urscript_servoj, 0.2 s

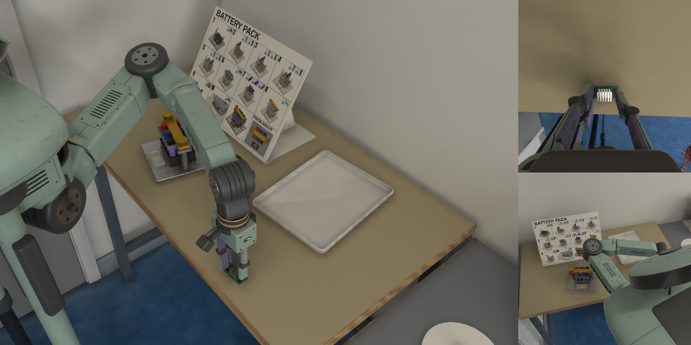R joints -15 105 89 133 79 81 75, 439 -279 34, 0 0 -100, -22 -98 0, 36. Torso joints 620. Base. Camera -98 -732 925, 60 44 -67, 59 -81 0
servoj([-0.2557, 1.8275, 1.5547, 2.3181, 1.3725, 1.4072, 1.3164])
rq_move(178)
set_torso([0.620])
set_base([0.000, 0.000, 0.0000])

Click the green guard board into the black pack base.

servoj([-0.2537, 1.8235, 1.5654, 2.3195, 1.3828, 1.4024, 1.3140])
set_base([0.000, 0.000, 0.0003])
